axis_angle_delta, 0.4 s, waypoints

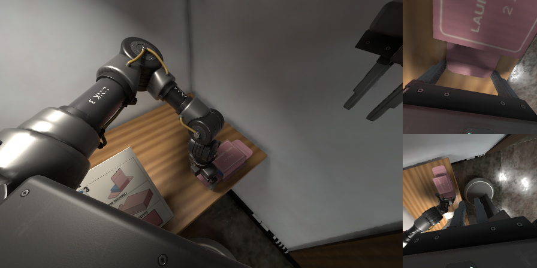R 388 -143 465, 0 0 -100, -52 -85 0, 22. L 394 119 15, 0 0 -100, -52 -85 0, 104. Base. Head 20 50. Camera 122 26 630, 60 22 -77, 34 -94 0

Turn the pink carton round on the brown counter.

right position: 0.0 0.0 0.0
left position: 3.2 7.0 0.2; rotation: 0.00 0.00 -1.00 28.2; gripper: 9.4
base: 0.0 0.0 0.0
